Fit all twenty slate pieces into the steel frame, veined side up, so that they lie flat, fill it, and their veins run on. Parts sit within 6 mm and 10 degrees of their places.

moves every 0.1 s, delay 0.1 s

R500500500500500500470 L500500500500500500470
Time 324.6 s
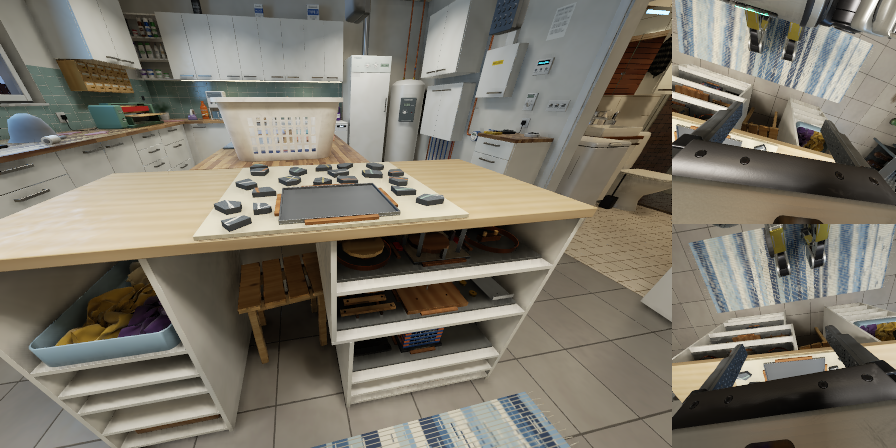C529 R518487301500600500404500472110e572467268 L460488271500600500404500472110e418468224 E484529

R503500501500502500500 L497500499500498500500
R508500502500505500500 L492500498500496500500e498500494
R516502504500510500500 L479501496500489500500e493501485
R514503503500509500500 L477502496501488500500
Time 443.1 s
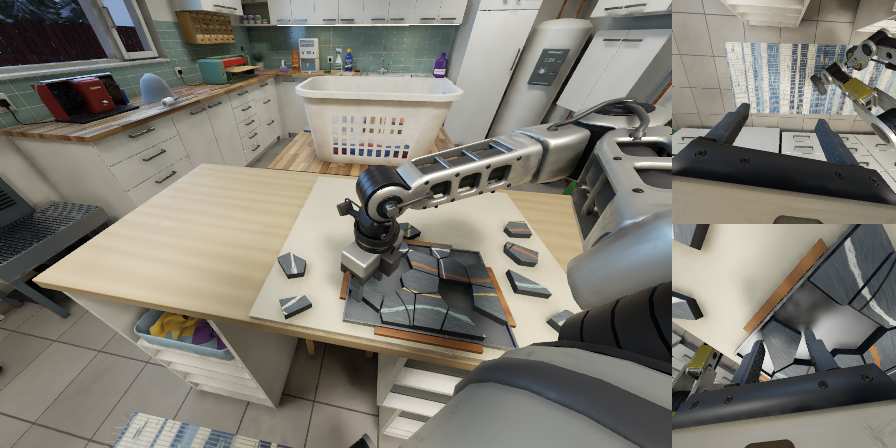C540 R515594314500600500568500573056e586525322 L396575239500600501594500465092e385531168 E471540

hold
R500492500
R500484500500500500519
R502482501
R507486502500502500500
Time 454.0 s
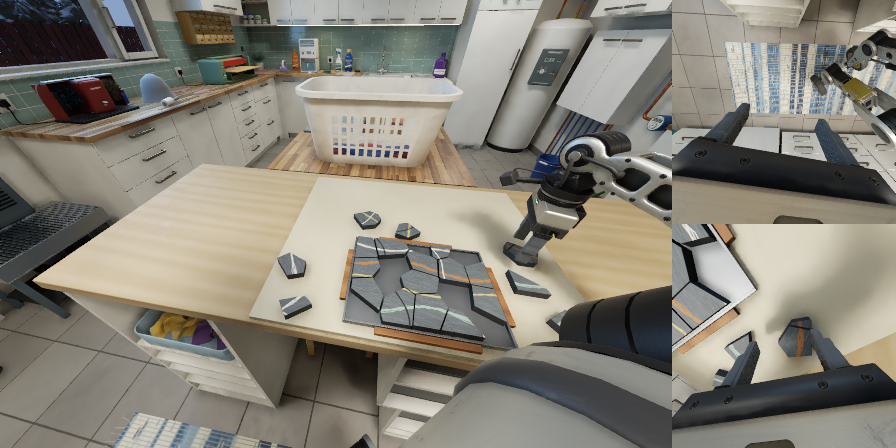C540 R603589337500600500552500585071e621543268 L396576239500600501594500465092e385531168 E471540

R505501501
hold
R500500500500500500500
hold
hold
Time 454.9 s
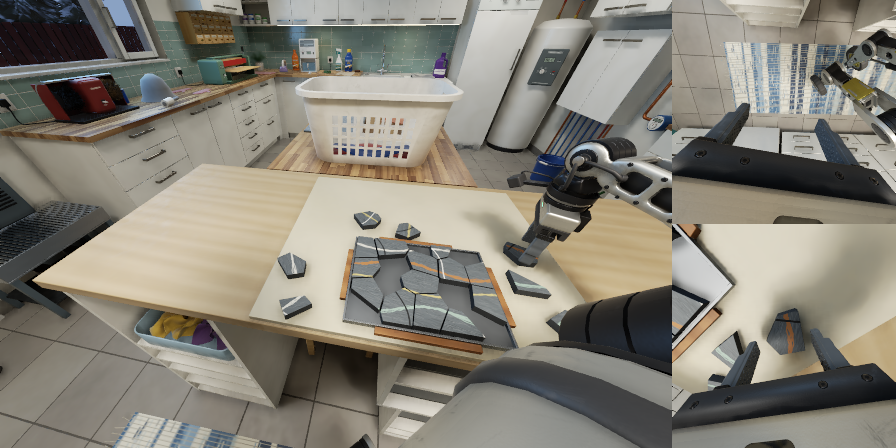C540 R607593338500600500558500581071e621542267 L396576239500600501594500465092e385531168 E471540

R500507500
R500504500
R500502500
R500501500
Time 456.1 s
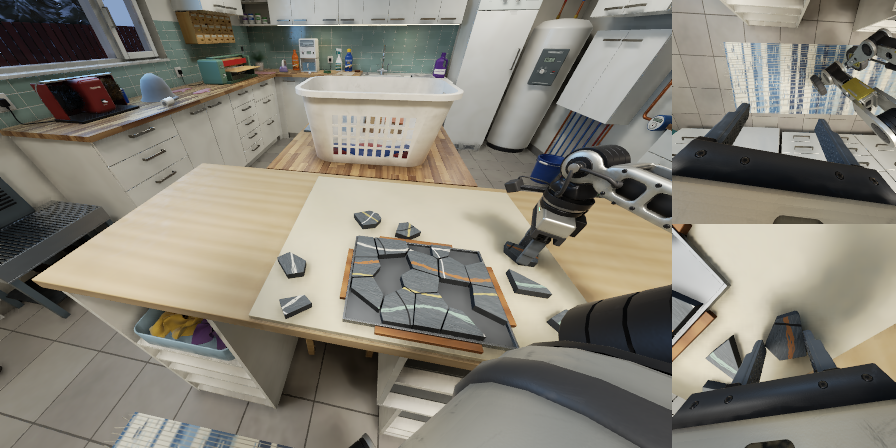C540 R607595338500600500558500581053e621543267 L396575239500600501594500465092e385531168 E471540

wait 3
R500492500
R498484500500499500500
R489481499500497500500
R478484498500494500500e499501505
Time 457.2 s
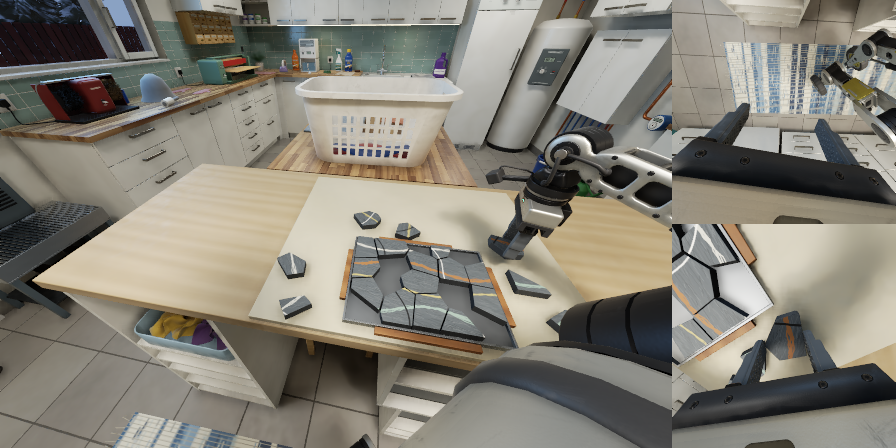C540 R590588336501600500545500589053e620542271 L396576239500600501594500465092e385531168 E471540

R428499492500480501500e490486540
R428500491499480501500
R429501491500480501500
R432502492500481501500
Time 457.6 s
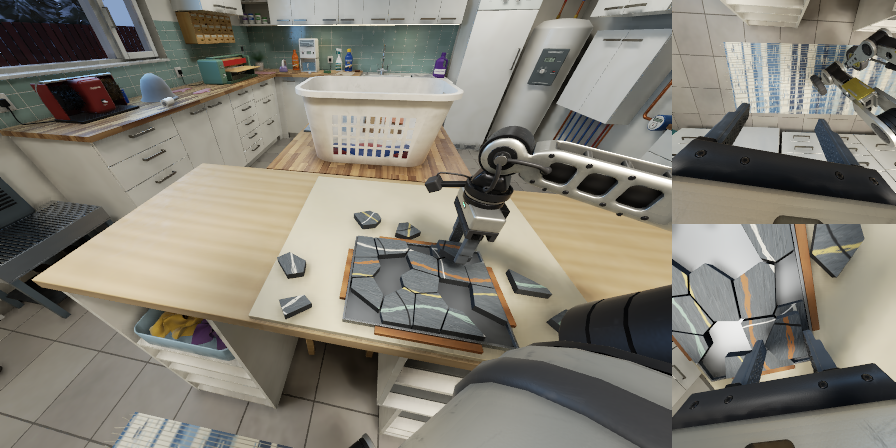C540 R557587331500600500513500599053e614534292 L396575239500600501594500465092e385531168 E471540

R442502493500484500500
R455502495500488500500
R472501497500493501500e480489522
R486500499500496501500
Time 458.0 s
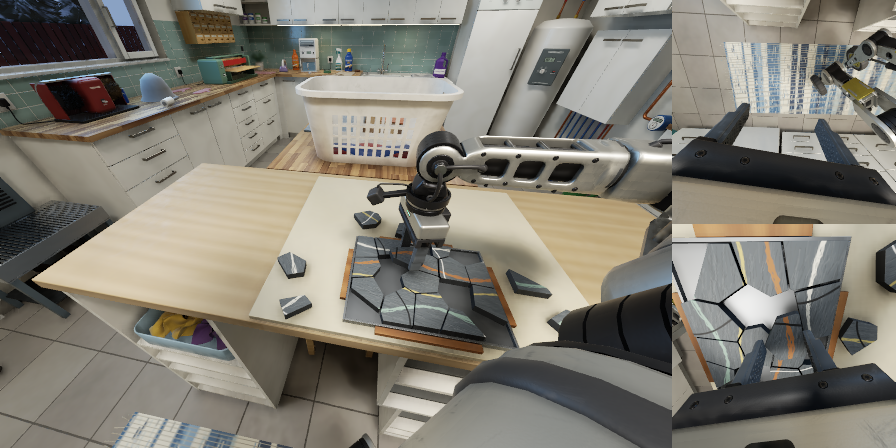C540 R535588328501600500492500600053e603528308 L396575239500600501594500465092e385531168 E471540

R495500500
hold
hold
hold
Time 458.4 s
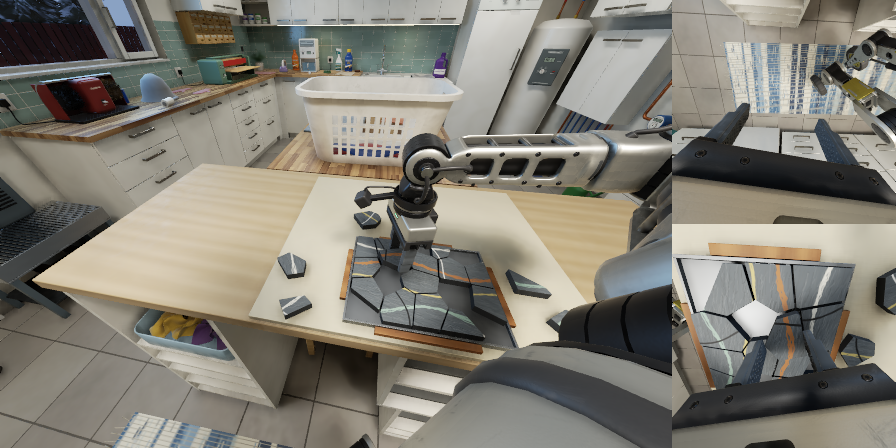C540 R533589328500600500490500599053e602527309 L396576239500600501594500465092e385531168 E471540

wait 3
R500501501
R501504502
R501508501
R500510500
R500508500
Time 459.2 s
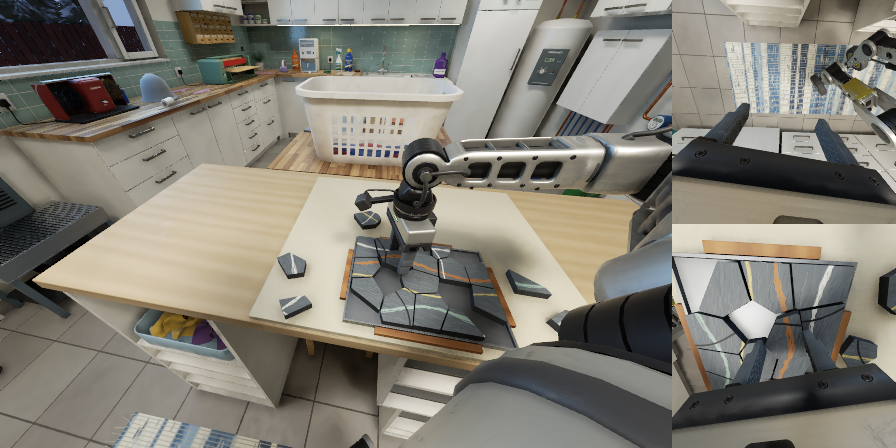C540 R533592329500600500490500599053e602528309 L396576239500600501594500465092e385531168 E471540

R500504500
R500502500
R500501500499500500514
R500500500499500500507
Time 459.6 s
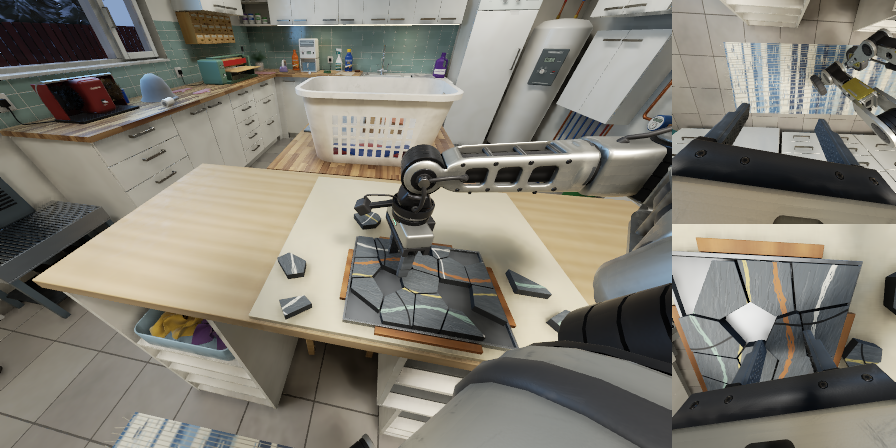C540 R533593329500600500490500599067e601528310 L396576239500600501594500465092e385531168 E471540

R500500500
hold
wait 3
R500494500
R500487500500500500523
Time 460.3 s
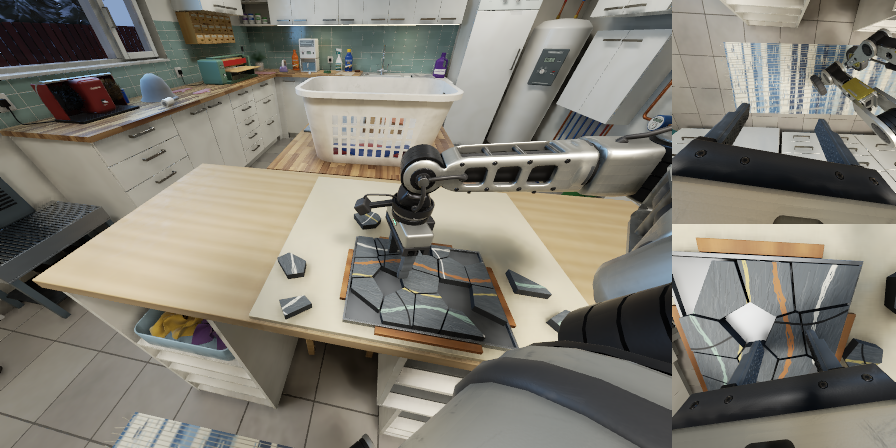C540 R533593329500600499490501599060e601528310 L396576239500600501594500465092e385531168 E471540

R498486500
R493489500
R479493501500499500500
R464496502500498500500
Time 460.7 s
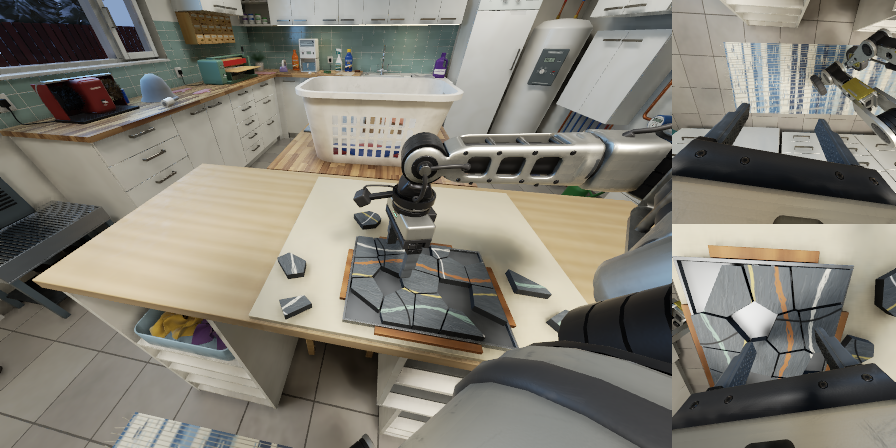C540 R531588329500600499490501599083e598526312 L396576239500600501594500465092e385531168 E471540

R451498502500497500500e456485533
R443499501500497500500e445484534
R439501501501497500500e441486530
R438502502500497501500
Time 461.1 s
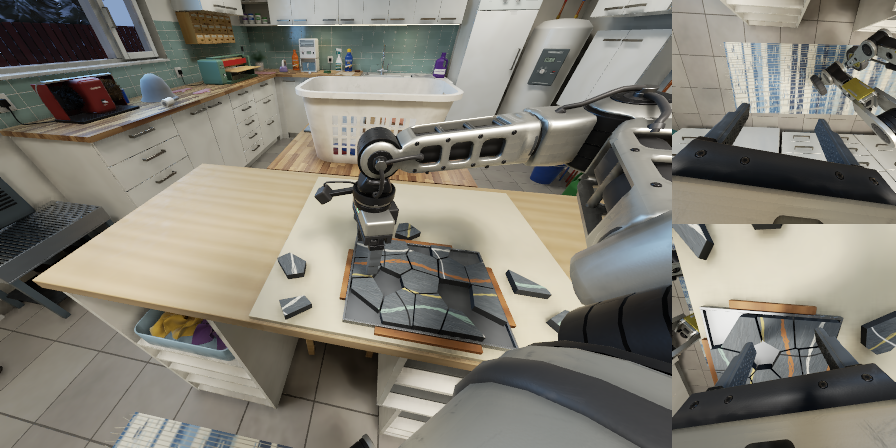C540 R509587329501600500485501599083e576520326 L396576239500600501594500465092e385531168 E471540

R439504502500497501500
R442505502500497501500
R451506501
R462505501501499501500
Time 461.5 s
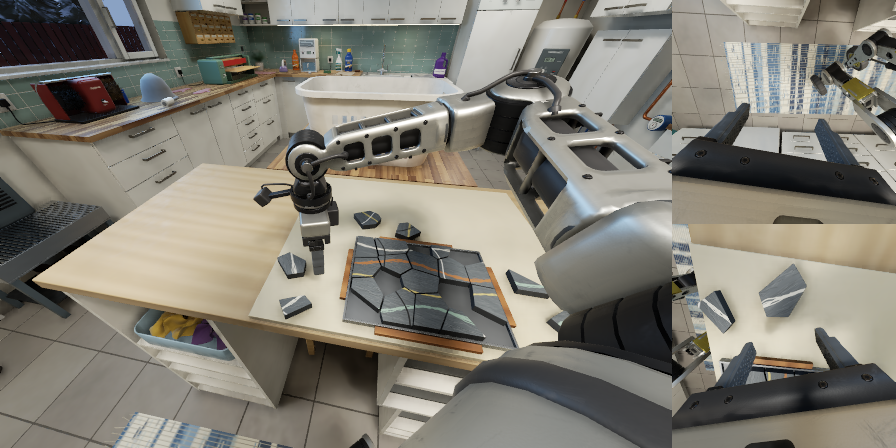C540 R484588330501600499481501598083e552520331 L396575239500600501594500465092e385531168 E471540

R477503501501499501500
R489502501
R496502501
hold
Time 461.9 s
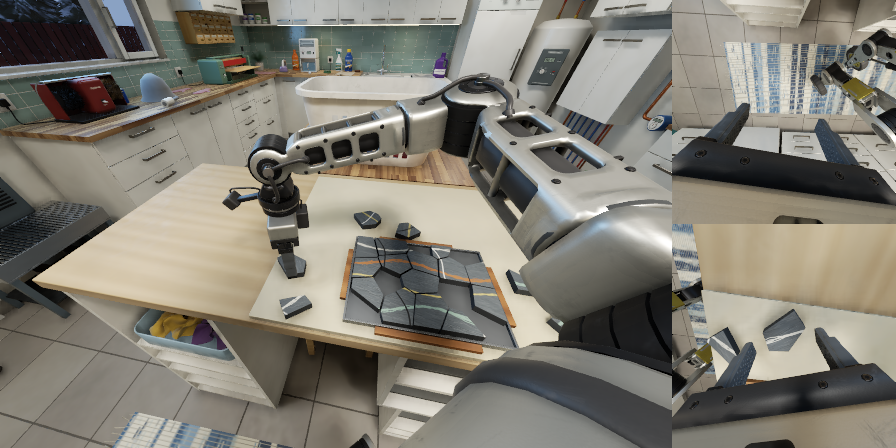C540 R475590330500600500480500598083e546520332 L396575239500600501594500465092e385531168 E471540

hold
hold
hold
R501504501
R501508501
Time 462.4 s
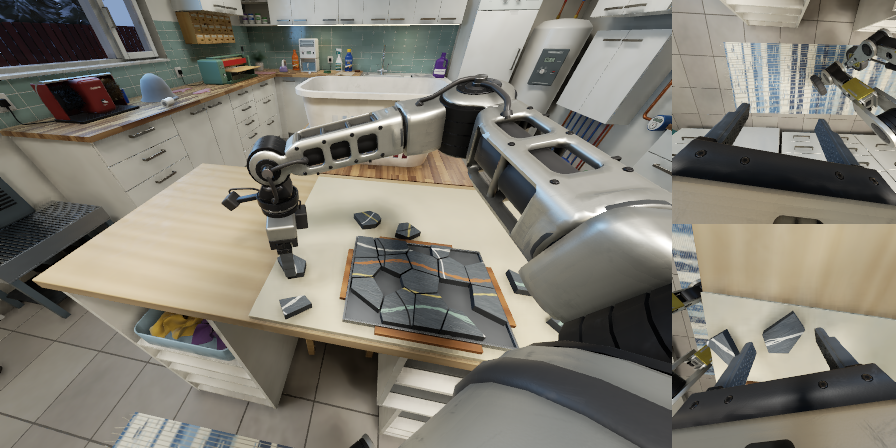C540 R475591330500600500480500598083e546521332 L396576239500600501594500465092e385531168 E471540

R501510501
R501510500500499499494
R500508500
R500504500500500500500
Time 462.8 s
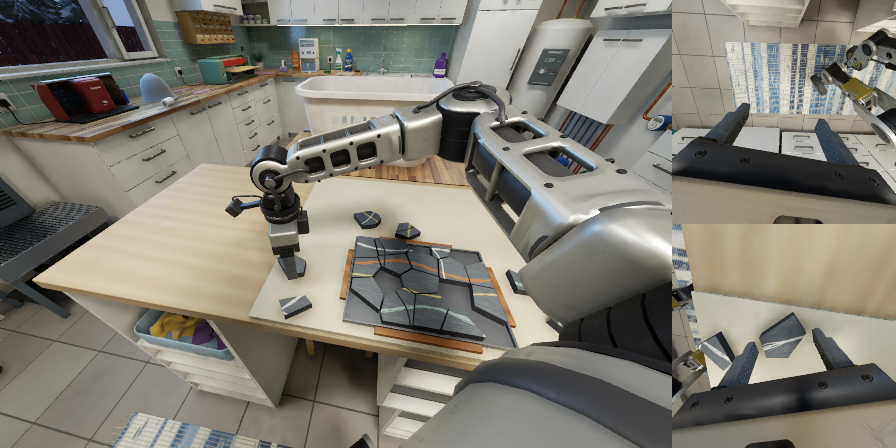C540 R475595330501600500479500598077e545523332 L396576239500600501594500465092e385531168 E471540

R500501500
hold
hold
R500500500500500500496
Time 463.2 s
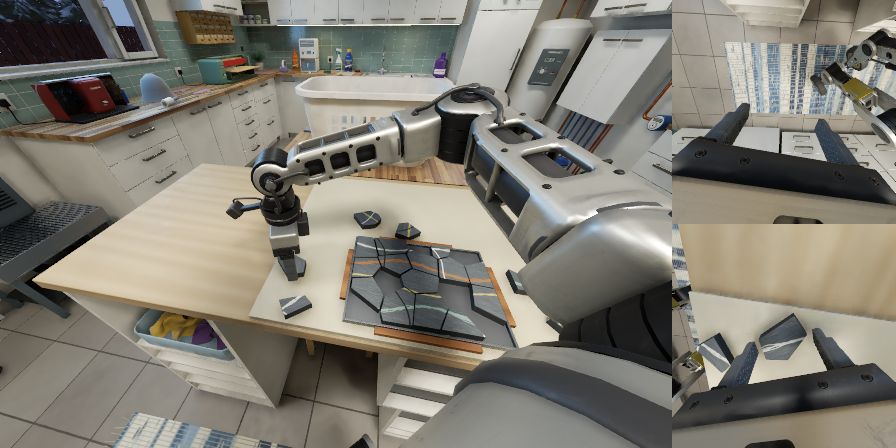C540 R475595330500600500480500598077e545523332 L396576239500600501594500465092e385531168 E471540

hold
hold
hold
R500500500500500500480
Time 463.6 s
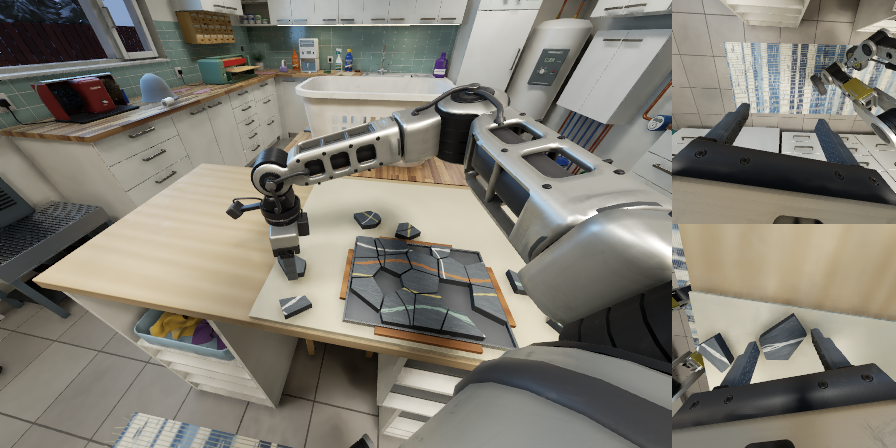C540 R476595330500600500480500598073e545523332 L396576239500600501594500465092e385531168 E471540

hold
hold
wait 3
R500492500
R501484500500501500500e504490499
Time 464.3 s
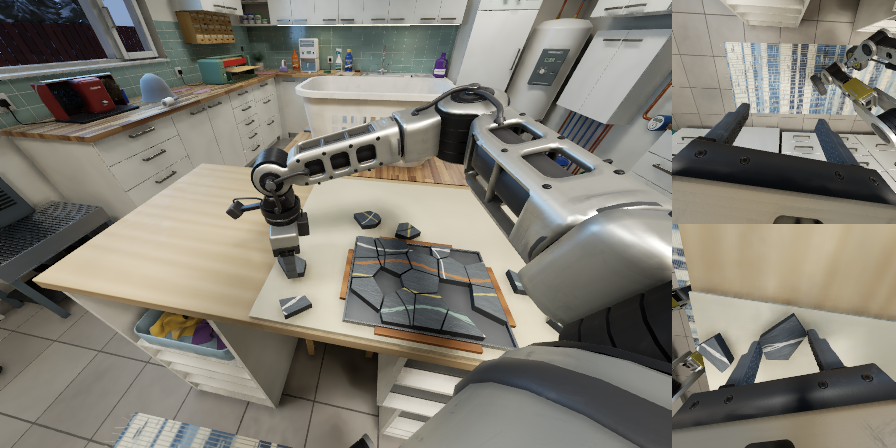C540 R476595330500600500480500598063e545523332 L396576239500600501594500465092e385531168 E471540

R509482500500506500500e510486498
R521485501500514500500e522490498
R539490502500526500500e540494496
R554494503500537500500e554497492
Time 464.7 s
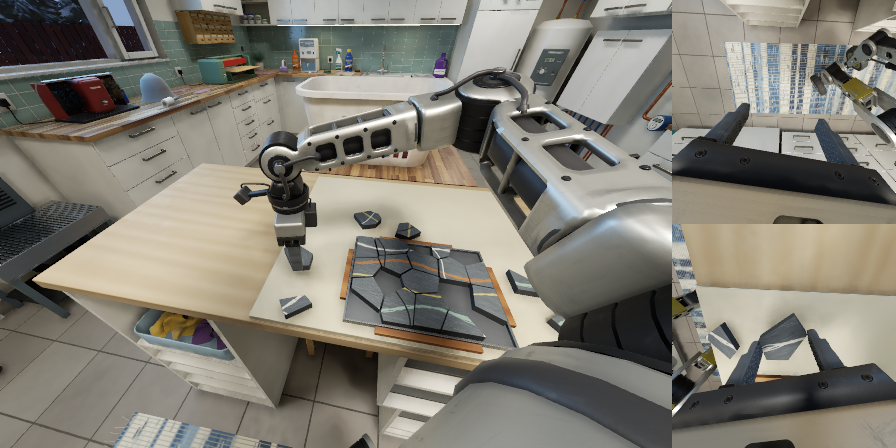C540 R482588330500600500494500600063e550519331 L396576239500600501594500465092e385531168 E471540

R563498502499543500500e563500486
R566499502499545500500
R568500503500546499500
R568500503500546499500
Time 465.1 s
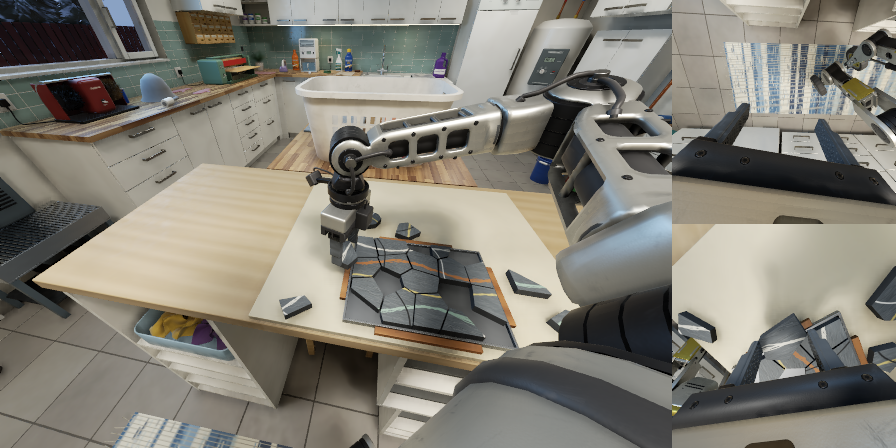C540 R512587332500600500561500579063e583520323 L396576239500600501594500465092e385531168 E471540

R568500503500546499500
R568500503500546500500
R568501503500546499500
R568501503499546499500
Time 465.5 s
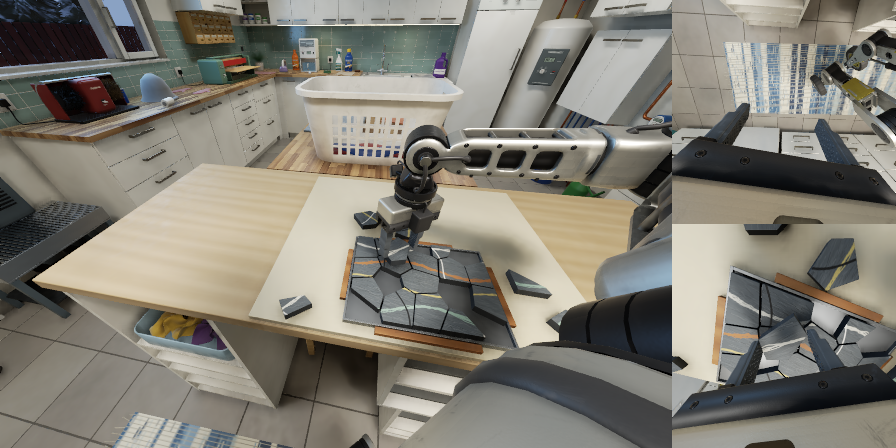C540 R540587333499600500597501523063e606529304 L396576239500600501594500465092e385531168 E471540

R567501503500545499500
R564501503500543499500e524525450
R554502502500537499500e515520461
R542502502500529499500
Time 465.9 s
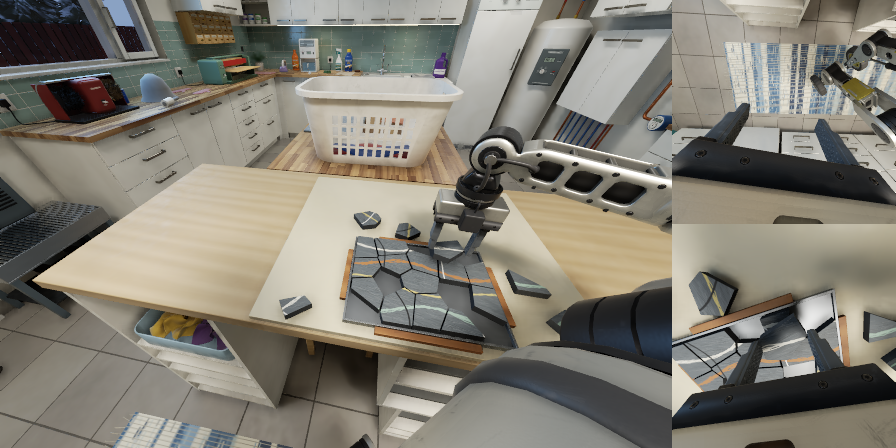C540 R566588335499600500593501463063e617539284 L396576239500600501594500465092e385531168 E471540

R527502502500518499500
R513500502500509500500
R505500501
hold
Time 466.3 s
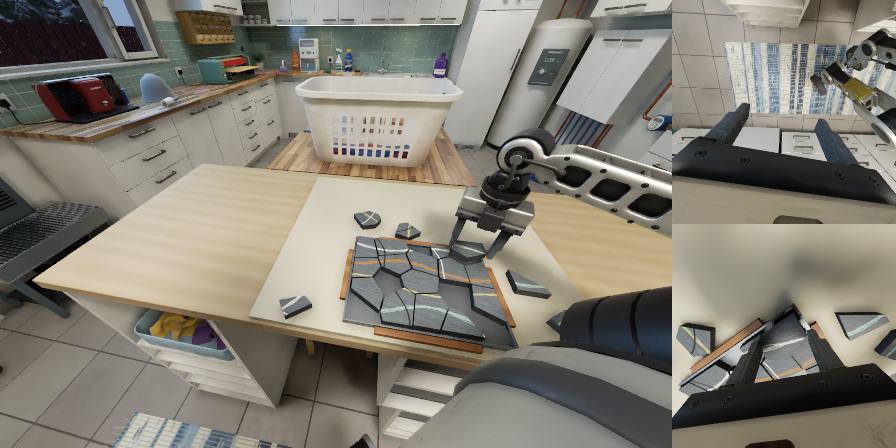C540 R574588335500600500585500447063e619540279 L396576239500600501594500465092e385531168 E471540

hold
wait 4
R499502499
R498504499499499499500
R498508499
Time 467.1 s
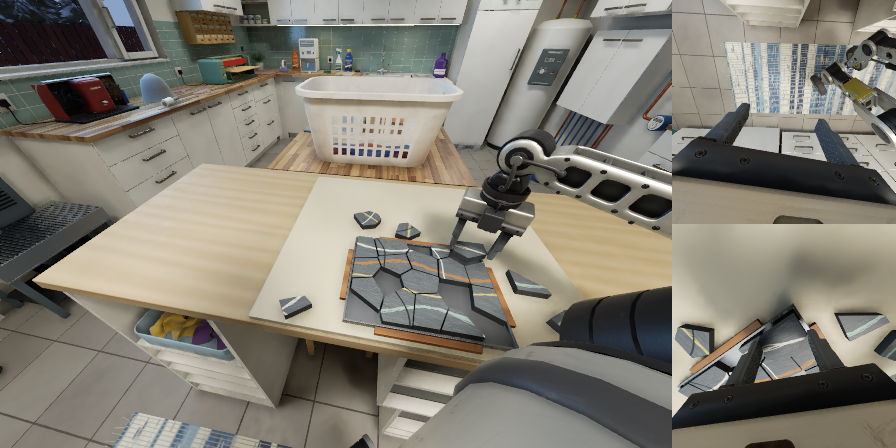C540 R573589335500600500585500447063e619540279 L396576239500600501594500465092e385531168 E471540

R499511500500500500500
R500509500
R500504500
R500501500
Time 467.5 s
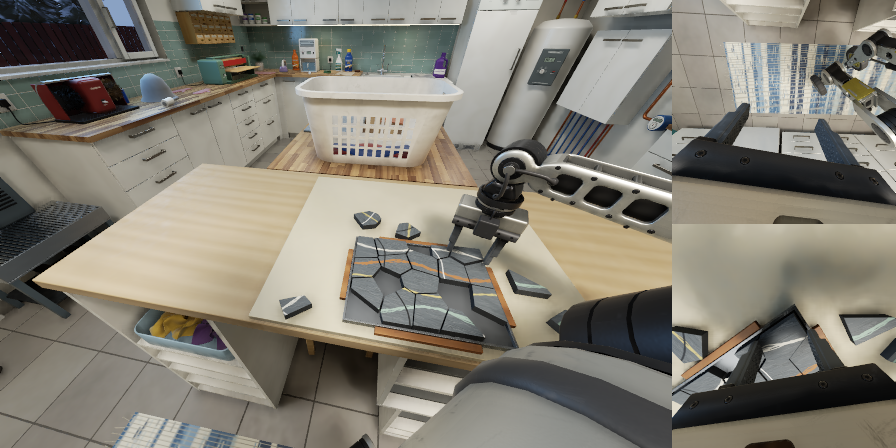C540 R573593335500600500585500447063e619540279 L396576239500600501594500465092e385531168 E471540

R500501500500500500514
R500501500500500500507
hold
hold
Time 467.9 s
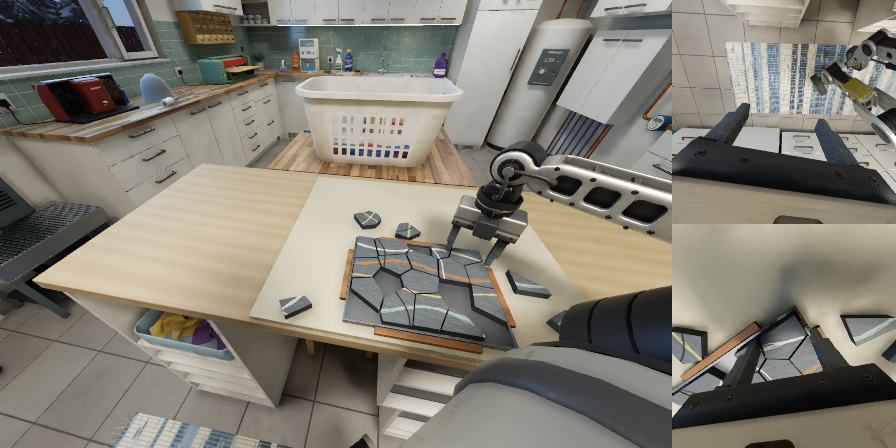C540 R573593335500600500585500447070e619540279 L396576239500600501594500465092e385531168 E471540

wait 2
R500493500
R500487500500500500497
R498486499500499500507
R493488498500497500500
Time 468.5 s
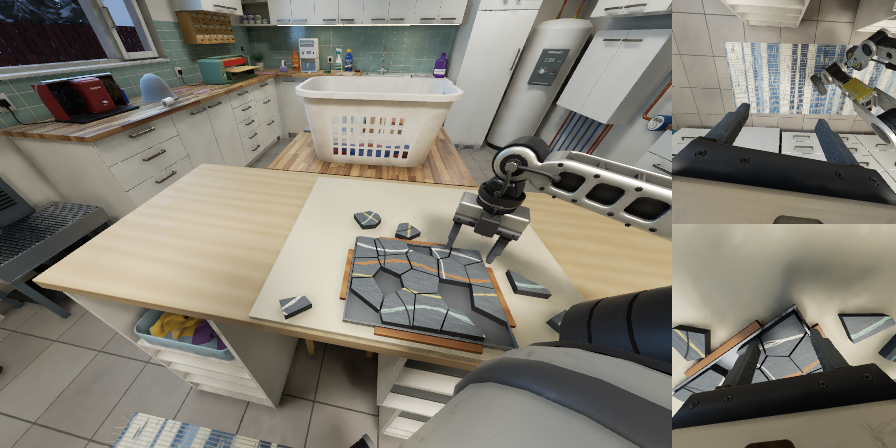C540 R573590335500600500585500448067e619540279 L396576239500600501594500465092e385531168 E471540

R477492494500492500500
R460496489500486500500e493493522
R444499484500480500500e487488534
R435499481500477500500
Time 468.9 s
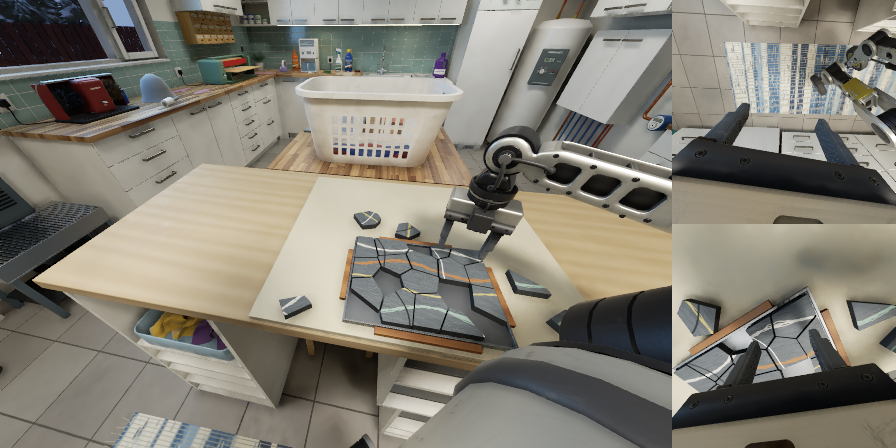C540 R561587331500600500592500461067e616536288 L396575239500600501594500465092e385531168 E471540

R431499480500476500500
R430501480499476501500
R430501480500476501500e451471556
R430500480500475501500
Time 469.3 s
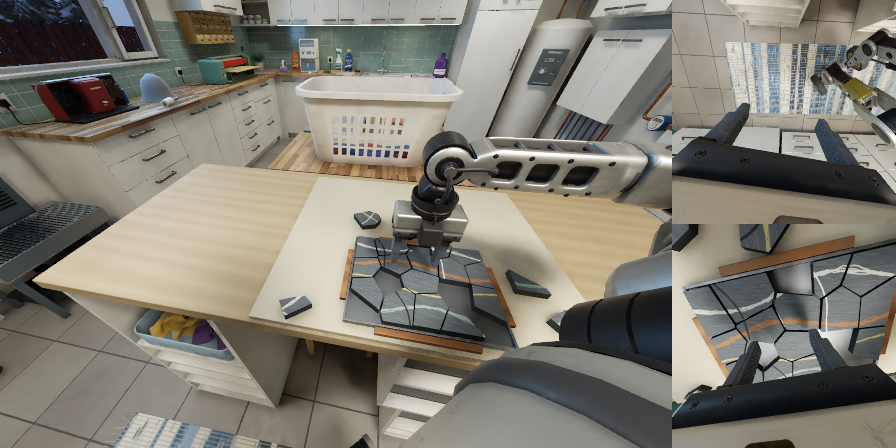C540 R536587324501600500600499491067e605528306 L396576239500600501594500465092e385531168 E471540

R430500480500475501500
R430502480499476501500
R431504480499476501500e421486529
R433505481500477501500e424492520
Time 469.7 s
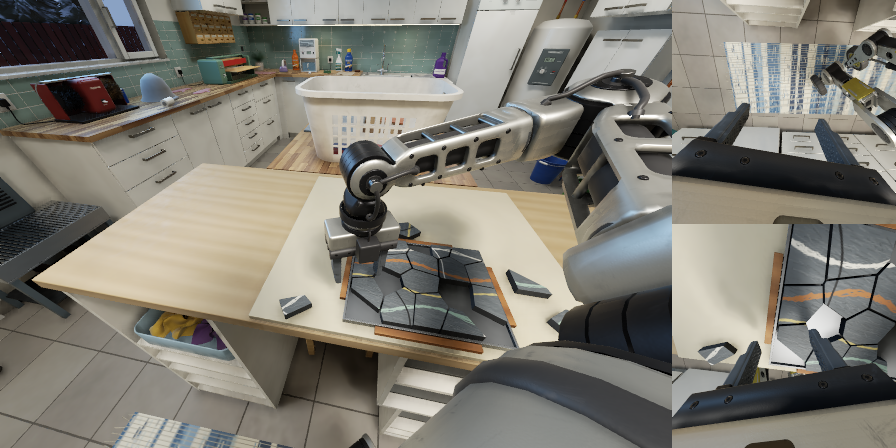C540 R507587315501600500596499527067e576518326 L396575239500600501594500465092e385531168 E471540

R443505484500480501500e437499511
R456505488499485501500e454503505
R473504493500491502500
R486503497500495501500
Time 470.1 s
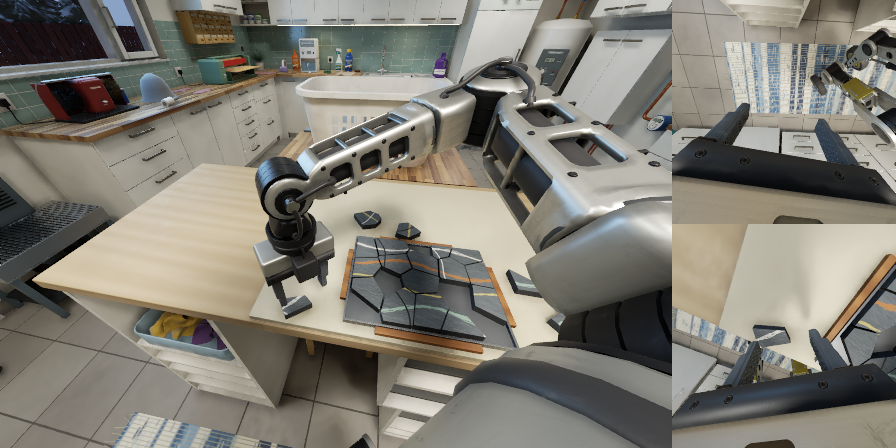C540 R482590307501600500584499555067e546517331 L396576239500600501594500465092e385531168 E471540

hold
hold
R500500500
hold
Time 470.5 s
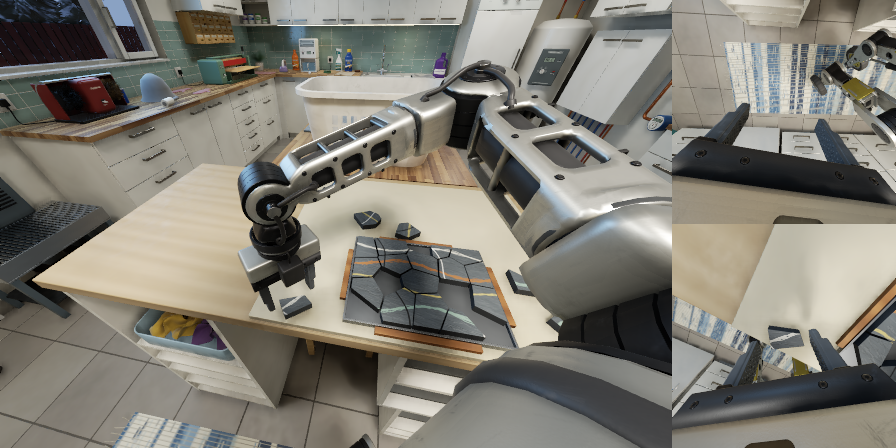C540 R479590307500600500582500557067e545517331 L396576239500600501594500465092e385531168 E471540

hold
R500504500500500501500
R501508500
R501511500
R500510500500500500494
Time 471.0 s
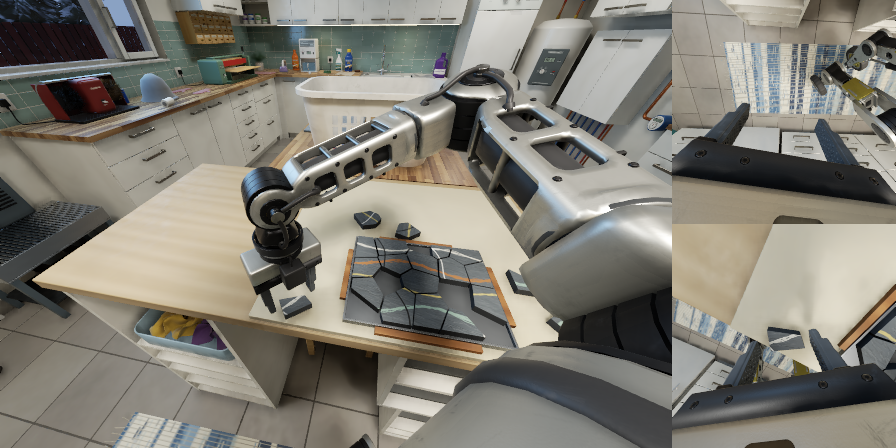C540 R480593307500600500582500557067e545519331 L396576239500600501594500465092e385531168 E471540

R500507500
R500504501
hold
hold
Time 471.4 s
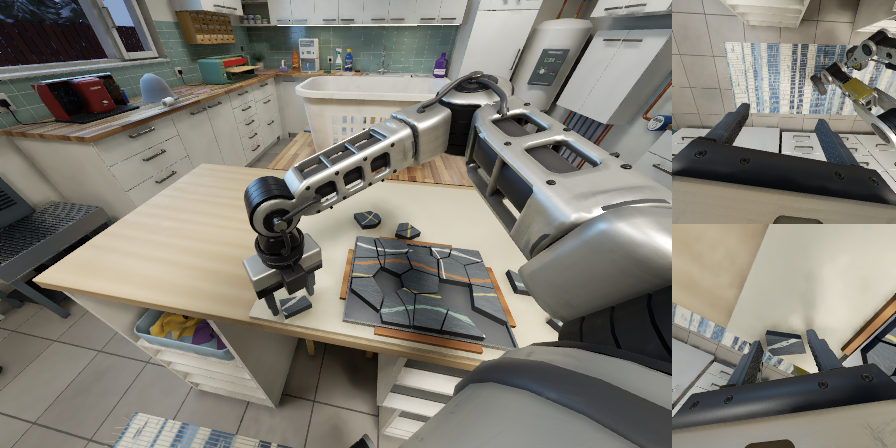C540 R480595307500600500582500557061e545520332 L396576239500600501594500465092e385531168 E471540

R500500500500500500496
hold
R500500500500500500480
hold
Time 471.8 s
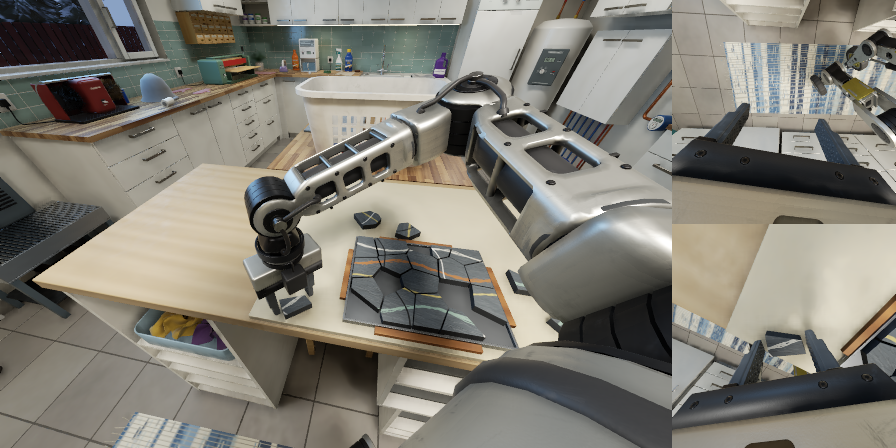C540 R480595307500600500582500557048e545520332 L396576239500600501594500465092e385531168 E471540

hold
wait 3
R500492500
R501484500500499500500
R506482503500493500500
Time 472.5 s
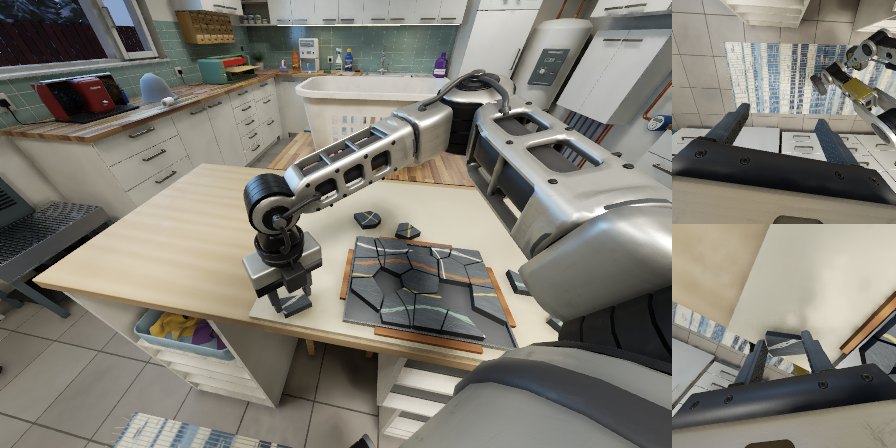C540 R480592307500600500582500558048e545518331 L396576239500600501594500465092e385531168 E471540

R514486506500485500500
R527491512500473500500
R538494517500462500500e545500495
R545497520500455500500e552502491
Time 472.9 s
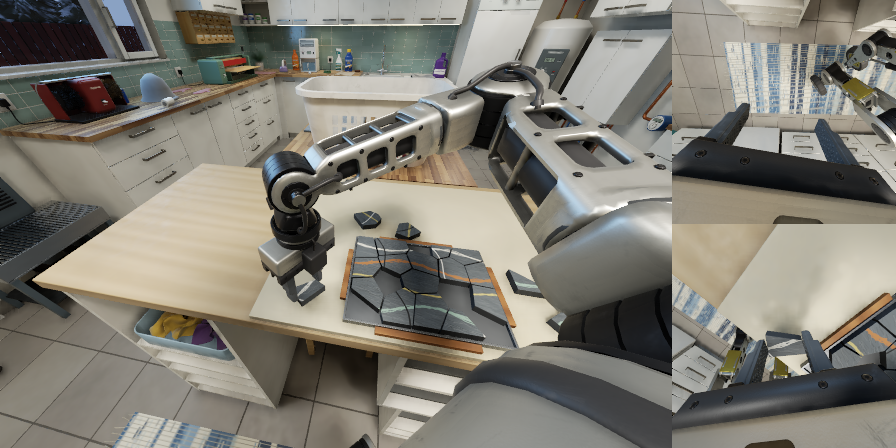C540 R490587312499600500555501583048e559517330 L396576239500600501594500465092e385531168 E471540

R547499521500452499500
R548500521500450499500
R547500522500450500500
R547500521500451500500
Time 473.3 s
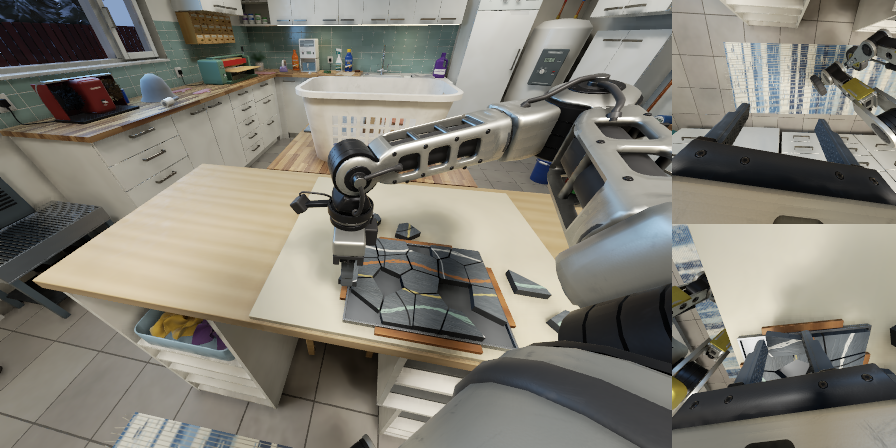C540 R510587321499600499487500599048e582521323 L396576239500600501594500465092e385531168 E471540

R547500521501451499500
R547500521501450499500
R547501521500450499500
R547501521500452500500
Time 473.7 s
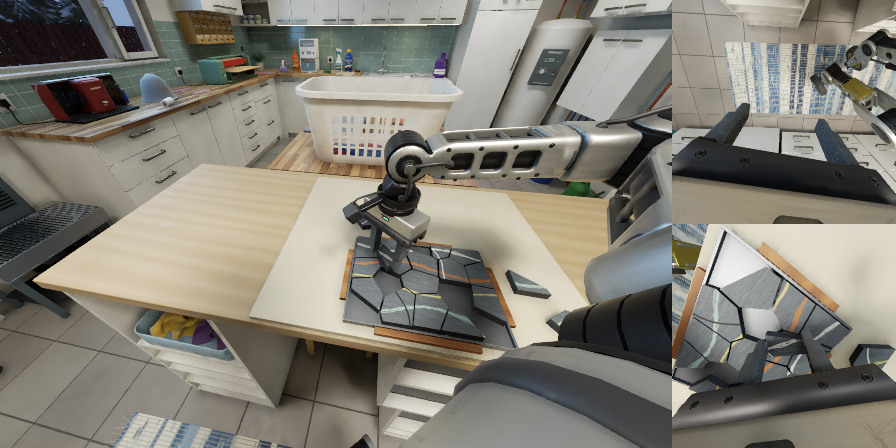C540 R530588330500600500425500566048e600527311 L396576239500600501594500465092e385531168 E471540

R544502521500454500500
R537502517500460499500
R529502513500469499500
R518501508501481500500
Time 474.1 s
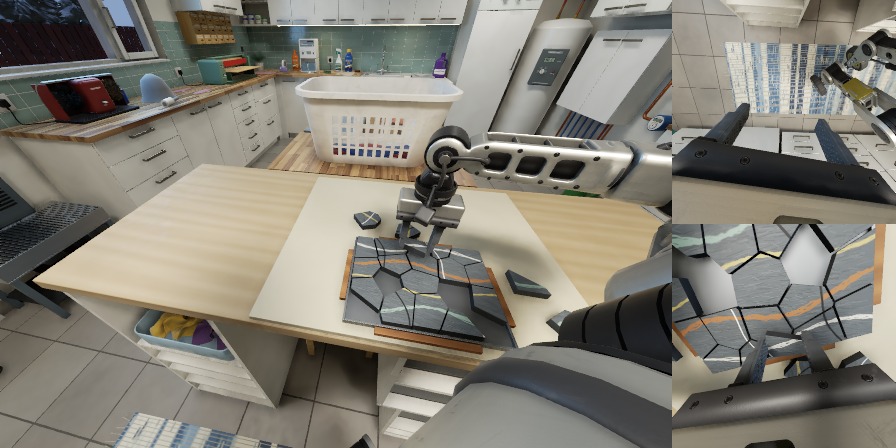C540 R546588338500600499401500515048e608531301 L396576239500600501594500465092e385531168 E471540

R509501504501490500500
hold
hold
hold
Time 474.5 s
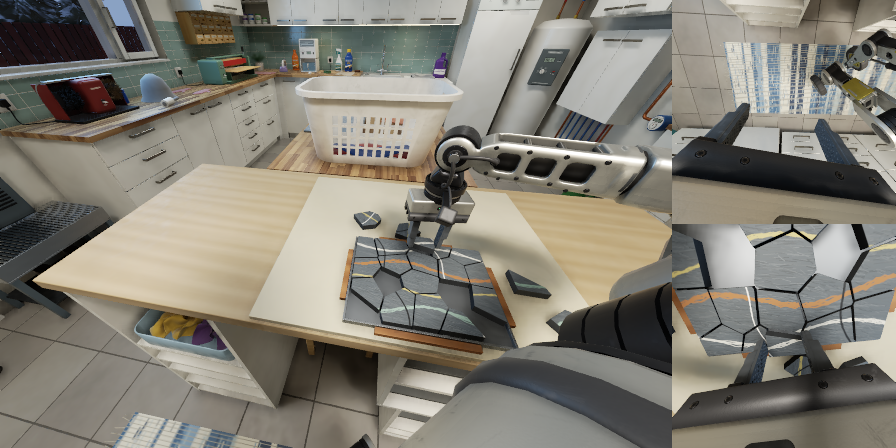C540 R549589339500600500400500506048e610531300 L396576239500600501594500465092e385531168 E471540

hold
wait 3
R500501501499499500500
R500503502
R500508501
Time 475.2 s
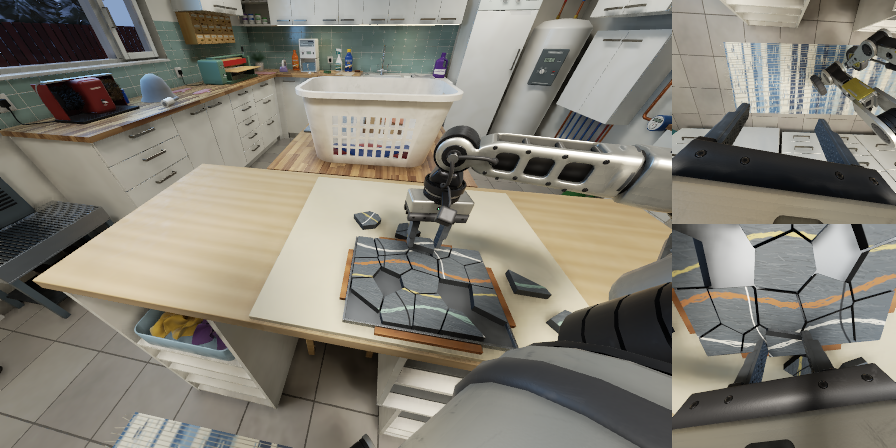C540 R549589339500600499400500505048e609531300 L396576239500600501594500465092e385531168 E471540

R500511500
R500508500
R500504500
R500502500
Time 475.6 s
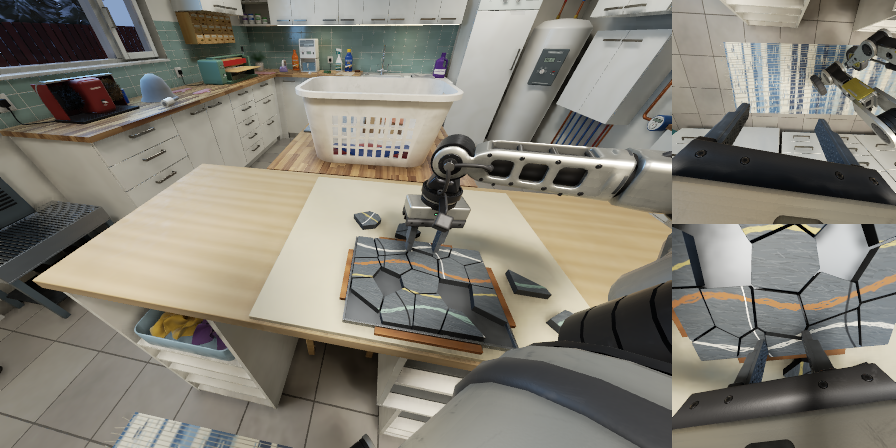C540 R549593339500600499400500505048e609531300 L396576239500600501594500465092e385531168 E471540

R500501500500500500514
R500500500500500500507
R500500500
hold
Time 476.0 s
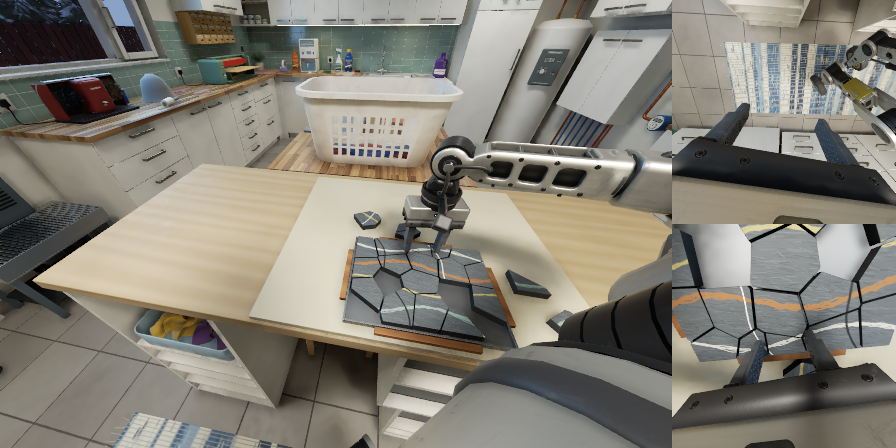C540 R549593339500600499400500505055e609531300 L396576239500600501594500465092e385531168 E471540

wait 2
R500494500
R500488500500500500516
R499486501500501500500
R499489503500504500500
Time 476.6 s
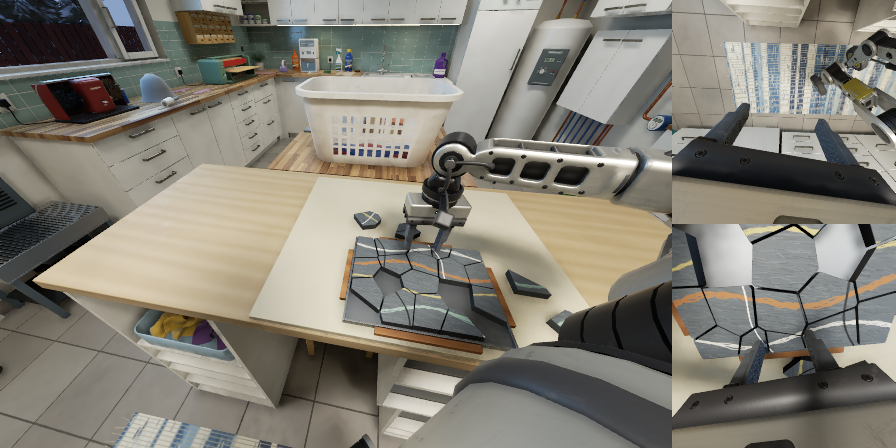C540 R549590339500600499400500505072e609531300 L396576239500600501594500465092e385531168 E471540

R499493509500513500500
R498496516500523500500
R496499522500532500500
R495501525500538500500e488492516 Le500501500
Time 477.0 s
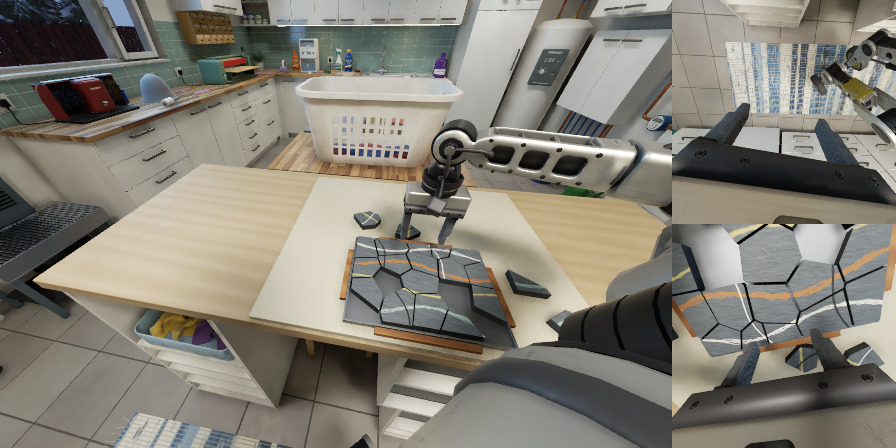C540 R548587343500600500403500523071e608530302 L396576239500600501594500465092e385531168 E471540

R495504526500540499500
R496504526501538500500
R496506521501532500500
R497505516501525500500
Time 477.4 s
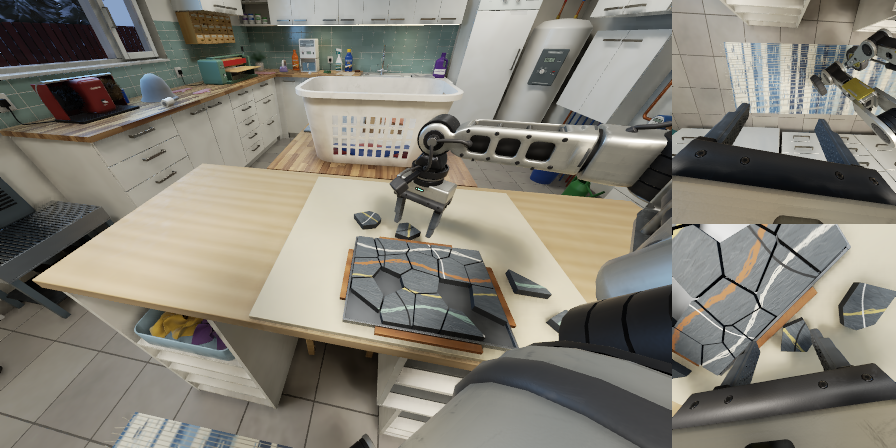C540 R546588354500600499430501572071e602527309 L396576239500600501594500465092e385531168 E471540

R498504510500516500500
R499503505500508500500
hold
hold
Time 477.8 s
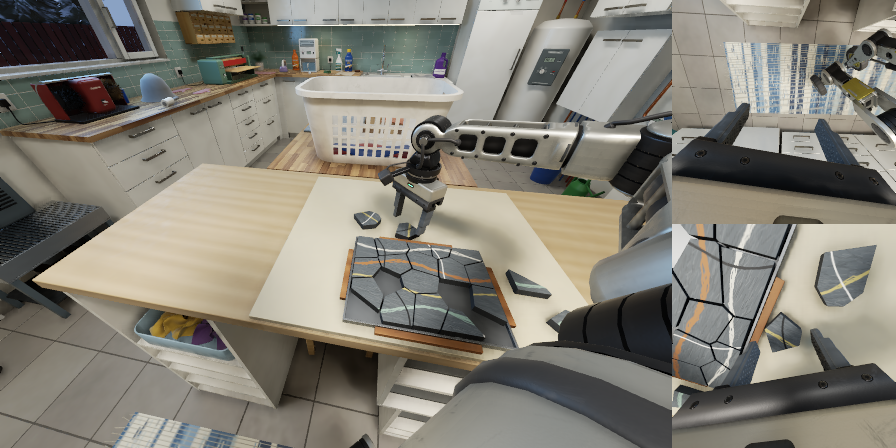C540 R545590359500600500452500588071e599527312 L396576239500600501594500465092e385531168 E471540

hold
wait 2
R501504501
R502508501
R501511501
